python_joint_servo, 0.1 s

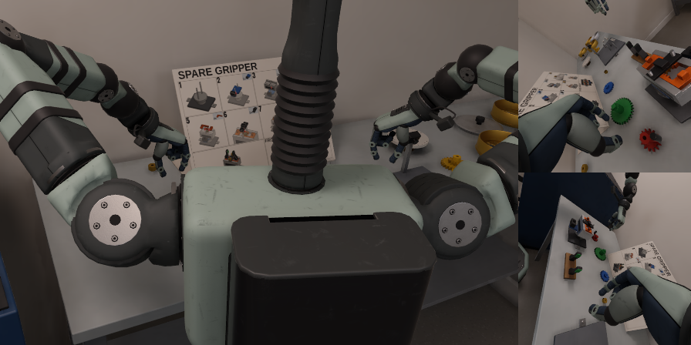R joints 160 64 27 111 45 -38 -100, 430 -281 1018, 0 -1 -100, 42 91 -1, 10, tips 12 23 104, 12 56 105, 5 37 62, -8 34 55. L joints 138 39 29 109 13 -21 -76, 497 154 957, 1 -1 -100, -48 88 -2, 18, tips 12 -18 104, 13 -61 105, 5 -37 62, -8 -34 55. Torso joints 694. Base. Camera -471 136 1520, 85 -15 -51, -14 -99 6
right.servo_j([2.791, 1.113, 0.480, 1.946, 0.786, -0.665, -1.744])
right.gripper.move(0.010)
right.move_thumb(0.012, 0.023, 0.104)
right.move_index(0.012, 0.056, 0.105)
right.move_middle(0.005, 0.037, 0.062)
right.move_ring(-0.008, 0.034, 0.055)
left.servo_j([2.408, 0.679, 0.508, 1.904, 0.227, -0.368, -1.326])
left.gripper.move(0.018)
left.move_thumb(0.012, -0.018, 0.104)
left.move_index(0.013, -0.061, 0.105)
left.move_middle(0.005, -0.037, 0.062)
left.move_ring(-0.008, -0.034, 0.055)
torso.move(0.694)
base.move(0.000, 0.000, 0.000)

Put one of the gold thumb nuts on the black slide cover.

right.servo_j([2.773, 1.104, 0.482, 1.931, 0.775, -0.670, -1.746])
right.move_index(0.012, 0.055, 0.105)
right.move_ring(-0.008, 0.034, 0.056)
left.servo_j([2.397, 0.671, 0.511, 1.888, 0.224, -0.374, -1.324])
left.move_thumb(0.012, -0.017, 0.104)
left.move_index(0.013, -0.060, 0.105)
left.move_middle(0.005, -0.037, 0.063)
base.move(0.008, -0.002, 0.000)
